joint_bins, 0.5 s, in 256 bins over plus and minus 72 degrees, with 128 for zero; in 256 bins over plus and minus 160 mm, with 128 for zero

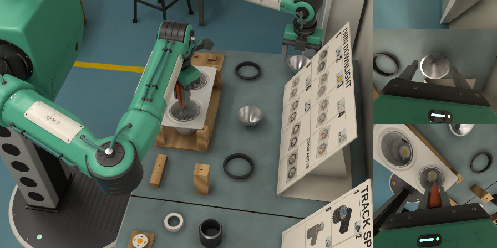R joints 86 28 -80 113 90 -98 33, 490 -58 951, 0 0 -100, 79 -61 0, 25. L joints 81 20 -78 41 -102 89 -79, 807 251 852, 0 0 -100, 98 -17 0, 87. Torso joints 567. Base. Camera 738 -957 1868, -18 65 -74, 98 19 -6

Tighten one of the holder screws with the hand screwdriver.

127 128 128 128 128 128 46 0 128 128 128 128 128 128 128 201 130 128 128 128
